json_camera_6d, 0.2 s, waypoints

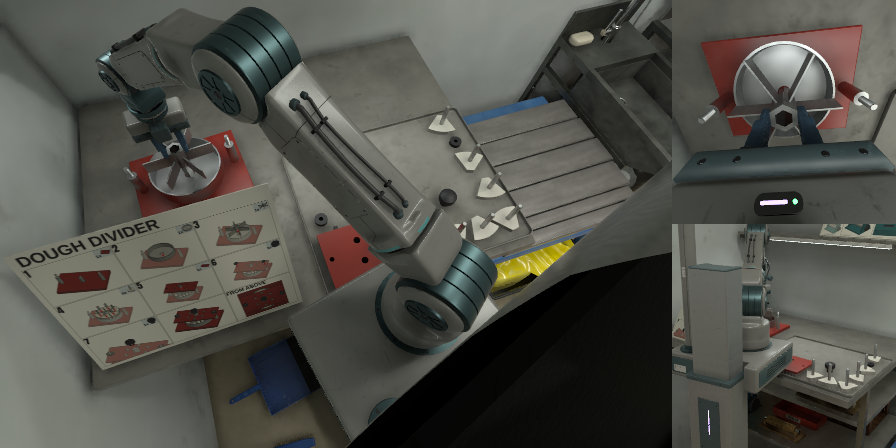R -365 -169 831, -2 43 90, 91 -35 19, 34. Base. Camera 809, 2 -43 -90
{"arm": {"position": [-0.365, -0.169, 0.831], "rotation": [-0.404, -0.828, 0.389, 0.915, -0.355, 0.195], "gripper": 0.034}, "base": [0.000, 0.000, 0.000]}

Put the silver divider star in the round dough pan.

{"arm": {"position": [-0.363, -0.168, 0.835], "rotation": [-0.404, -0.828, 0.389, 0.915, -0.354, 0.195], "gripper": 0.023}, "base": [0.000, 0.000, 0.000]}
